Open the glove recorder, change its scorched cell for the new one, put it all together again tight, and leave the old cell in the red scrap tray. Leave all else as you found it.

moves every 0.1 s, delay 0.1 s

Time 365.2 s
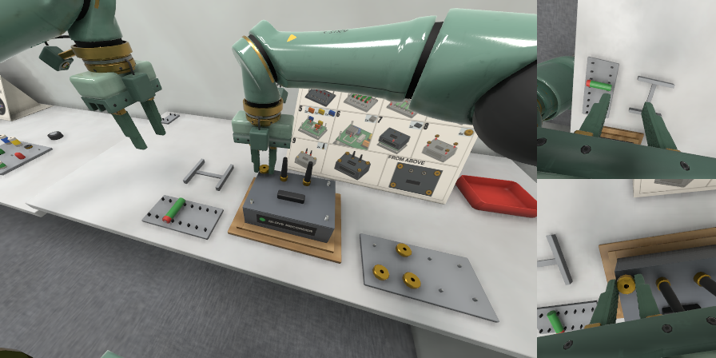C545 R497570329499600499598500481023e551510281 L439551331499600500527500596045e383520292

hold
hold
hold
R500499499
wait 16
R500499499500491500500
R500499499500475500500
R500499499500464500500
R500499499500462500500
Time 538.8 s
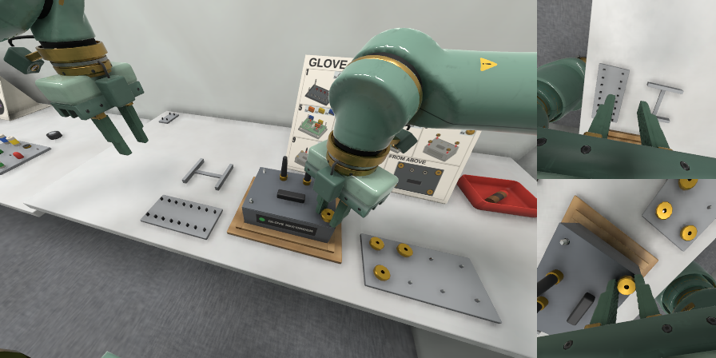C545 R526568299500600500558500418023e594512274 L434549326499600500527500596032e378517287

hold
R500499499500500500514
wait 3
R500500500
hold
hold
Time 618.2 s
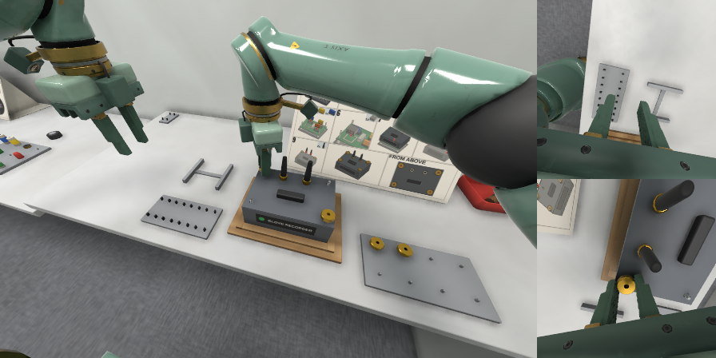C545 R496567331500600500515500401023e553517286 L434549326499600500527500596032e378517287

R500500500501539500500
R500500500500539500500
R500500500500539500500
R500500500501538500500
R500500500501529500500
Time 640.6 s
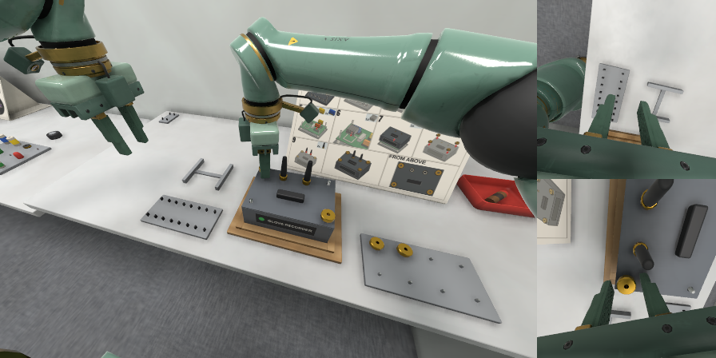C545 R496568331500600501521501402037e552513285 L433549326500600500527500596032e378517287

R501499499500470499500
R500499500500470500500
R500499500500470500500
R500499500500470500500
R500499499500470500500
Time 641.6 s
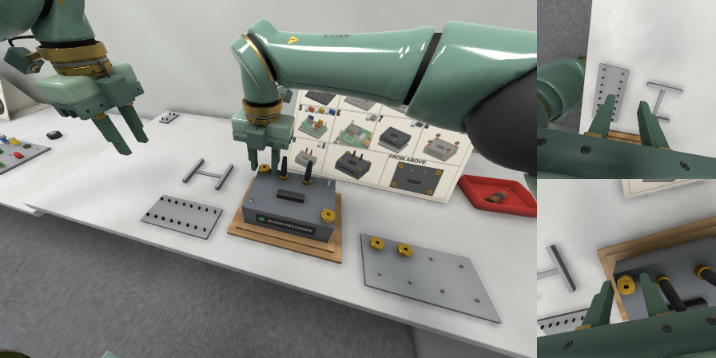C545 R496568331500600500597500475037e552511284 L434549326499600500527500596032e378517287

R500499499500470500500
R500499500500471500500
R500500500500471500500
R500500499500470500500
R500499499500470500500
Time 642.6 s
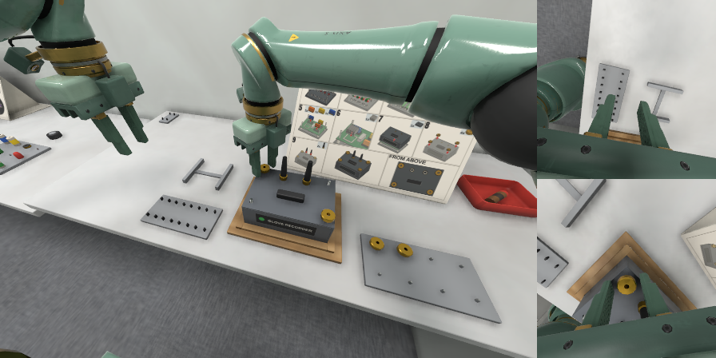C545 R497568331500600500572500570037e552510284 L434549326499600500527500596032e378517287

hold
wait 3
R500499499500500500496
hold
R500499499500500500496
hold
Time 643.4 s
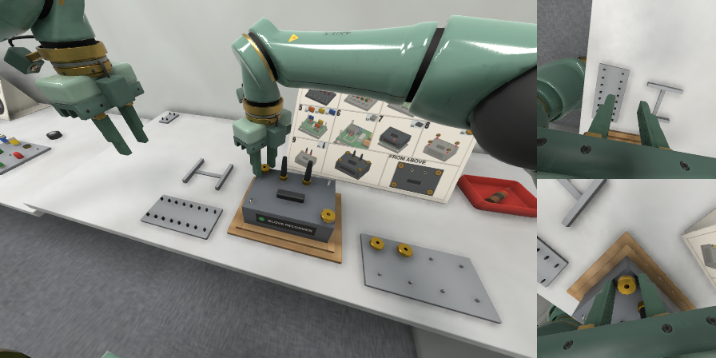C545 R497568331500600500572500570029e552510284 L434549326499600500527500596032e378517287

R500500500501500500496
hold
R500499499500500500496
hold
R500499499500500500496
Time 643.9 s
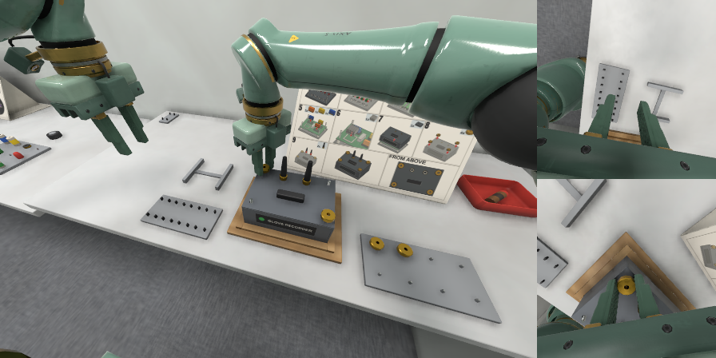C545 R497568331500600501572500570023e552510284 L434549326499600500527500596032e378517287

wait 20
R500499499500509500500
R500499499500525500500
R500499499500536500500
R500499499500538501500
R500499499500538501500
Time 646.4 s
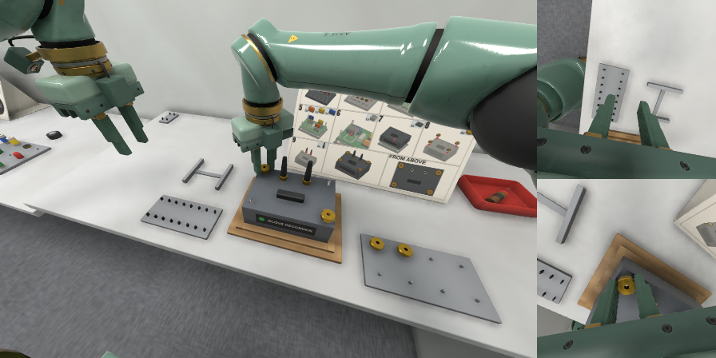C545 R497568331500600501593500536023e552511284 L434549326499600500527500596032e378517287

R500499499500539500500
R500499499500539500500
R500499499500539500500
R500499499500539500500
R500499499500539500500
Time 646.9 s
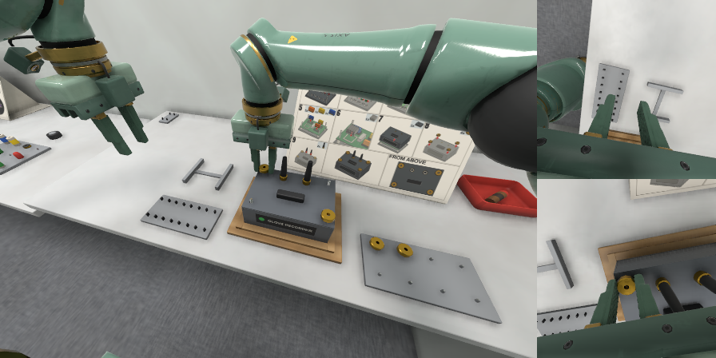C545 R497568331500600501595500470023e552511284 L434549326499600500527500596032e378517287

R500499499500538500500
R500499499500538500500
R500499499500539500500
R500499499500539500500
R500499499500539500500
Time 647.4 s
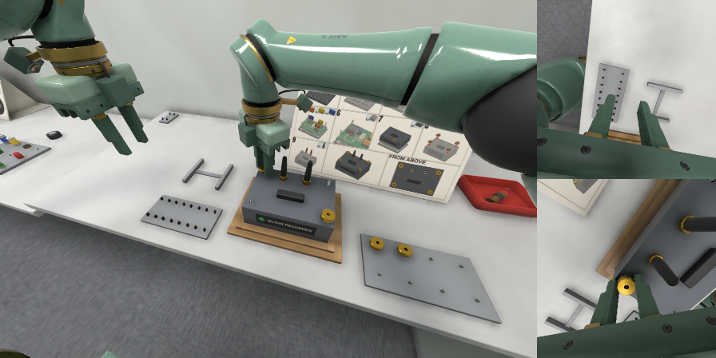C545 R496568331501600500543500410023e551512284 L434549326499600500527500596032e378517287

R500499499501539500500
R500499499501538500500
R500499499500538501500
R500499499500539501500
R500499499500539500500
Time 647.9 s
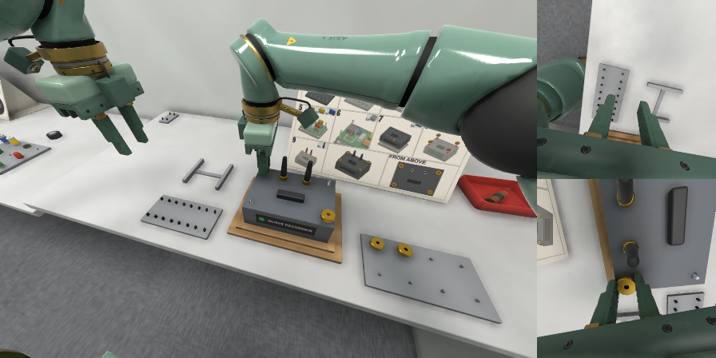C545 R496568331501600500478500403023e552512285 L434549326500600500527500596032e378517287

R500499499500539500500
R500499499500530500500
R500499499500514500500
hold
hold
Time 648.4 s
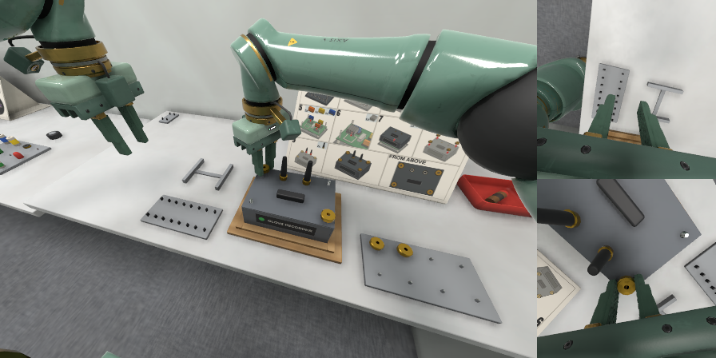C545 R496568331501600500428500430023e552513285 L434549326499600500527500596032e378517287

R500499499500500500514
hold
hold
hold
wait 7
R500500500500493500500
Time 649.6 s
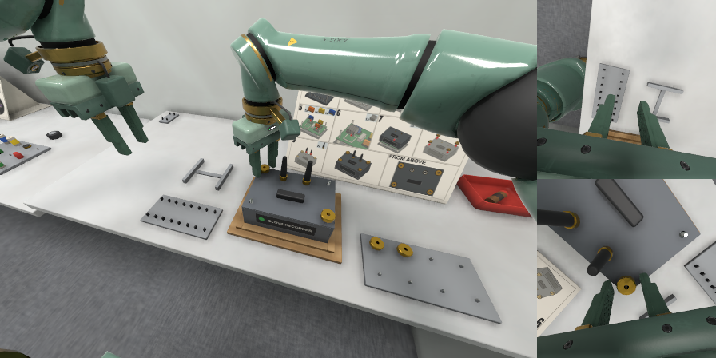C545 R496568331501600500428500431037e552513285 L434549326499600500527500596032e378517287

R500500500500481500500
R500499499500473500500
R500499499500470500500
R500499500500469500500
R500499500500470500500
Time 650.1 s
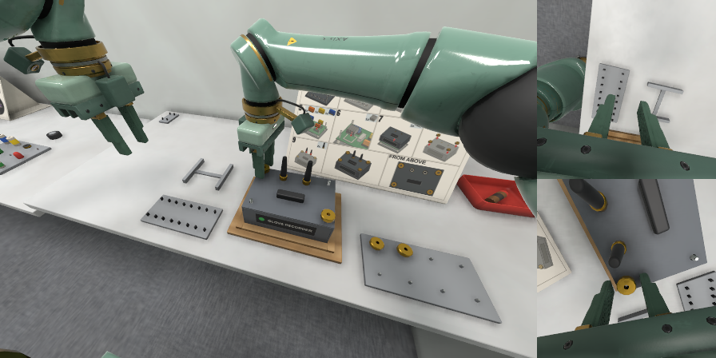C545 R496568331501600500469500405037e551513285 L434549326499600500527500596032e378517287

R500499499500470500500
R500500499501470500500
R500500500501470500500
R500499500500470500500
R500499499500470500500
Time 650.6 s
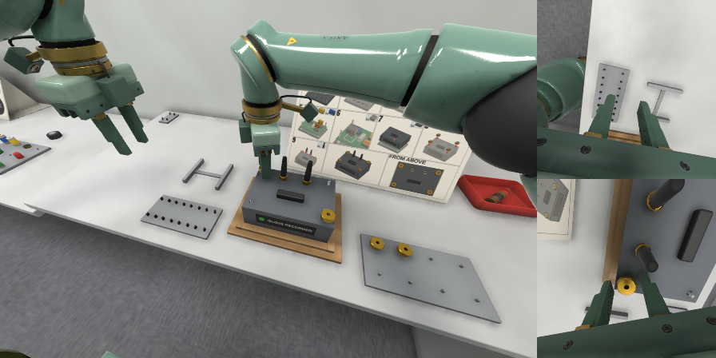C545 R496568331500600501521501402037e552512285 L434549326499600500527500596032e378517287

R500499499500470500500
R500499499500470499500
R500499500500470499500
R500500500500470500500
R500500499500470500500
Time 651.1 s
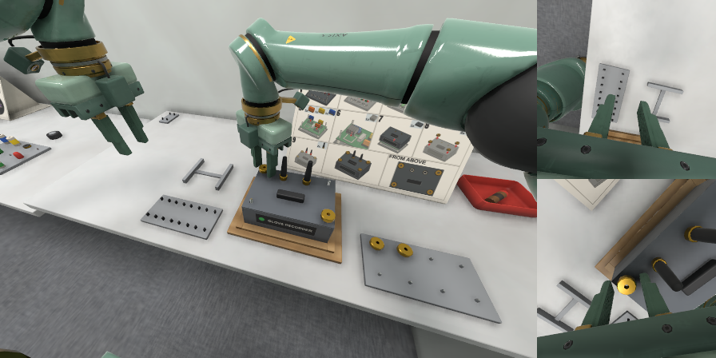C545 R496568331501600501571500430037e551511284 L434549326500600500527500596032e378517287

R500499499500470500500
R500499499500470500500
R500499499500471500500
R500499499500471500500
R500499500500470500500
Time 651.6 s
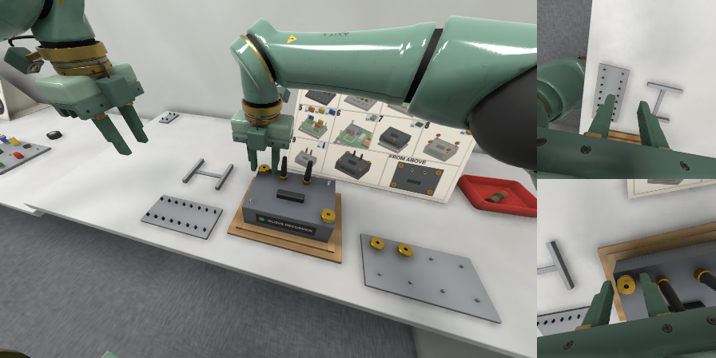C545 R497568331500600501598500480037e552510284 L434549326499600500527500596032e378517287

R500500500500470500500
R500500500500470500500
R500499499500470500500
R500499499500470500500
R500499500500470500500
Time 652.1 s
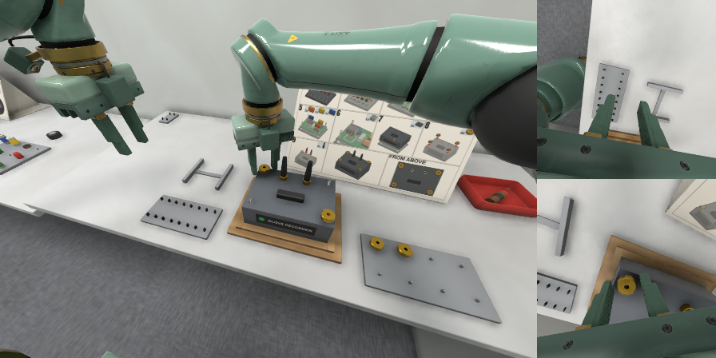C545 R497568331500600501593500537037e552510284 L434549326499600500527500596032e378517287

R500499500500470500500
R500499499500477500500
hold
R500500500500498500500
R500500500
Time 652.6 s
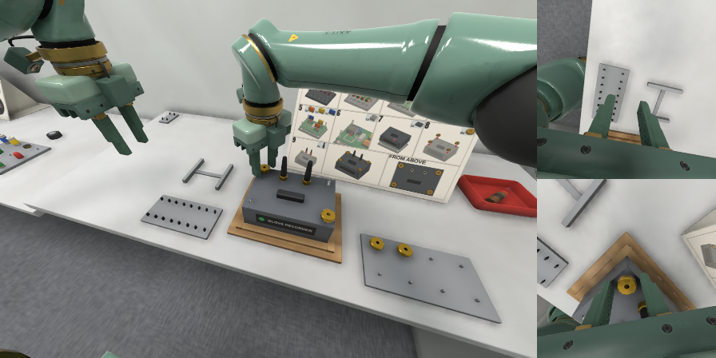C545 R497568331500600501572500569037e552510284 L434549326499600500527500596032e378517287

hold
R500499499
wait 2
R500499499500500500496
hold
R500499499500500500496
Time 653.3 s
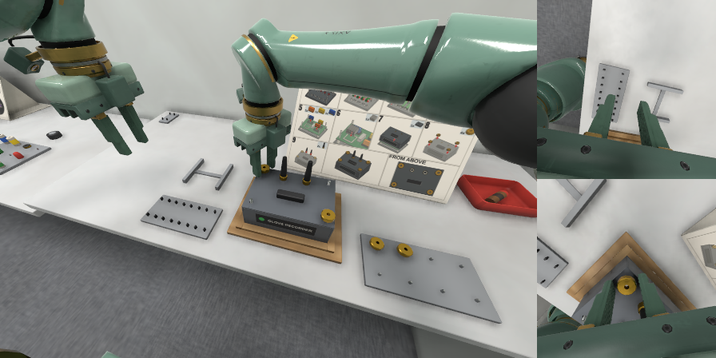C545 R497568331500600500572500570033e552510284 L434549326499600500527500596032e378517287

hold
R500500500500500500496
hold
R500500499500500500496
R500499499
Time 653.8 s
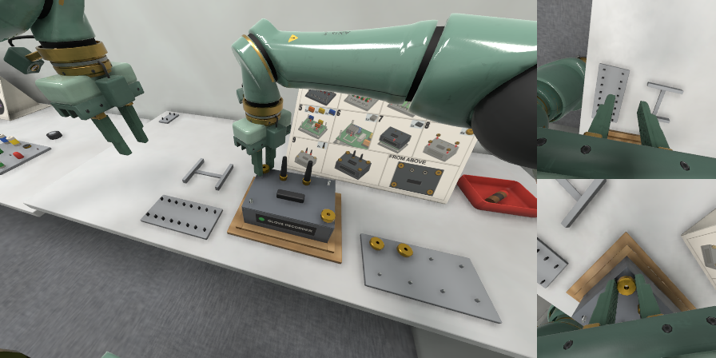C545 R497568331500600500572500569023e552510284 L434549326499600500527500596032e378517287

R500499499501500500496
hold
R500499499500500500500
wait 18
R500499499500509500500
R500499499500525500500
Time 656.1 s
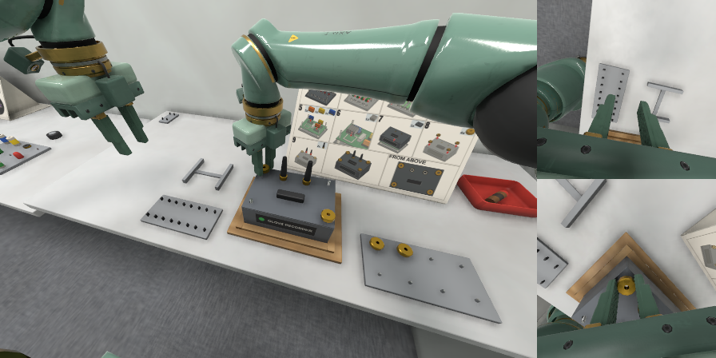C545 R497568331500600501572500570023e552510284 L434549326499600500527500596032e378517287

R500499499500536500500
R501499499500538501500
R501499499500538501500
R500499499500539500500
R500499499500539500500
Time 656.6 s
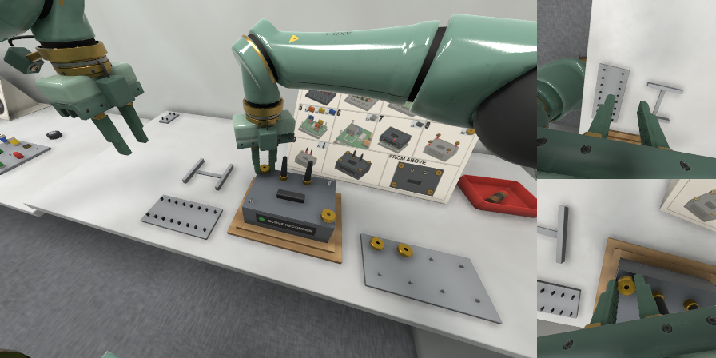C545 R497568331500600501600500507023e552510284 L434549326500600500527500596032e378517287

R500499499500539500500
R500499499500539500500
R500499499500539500500
R500499499500538500500
R500499499500538500500
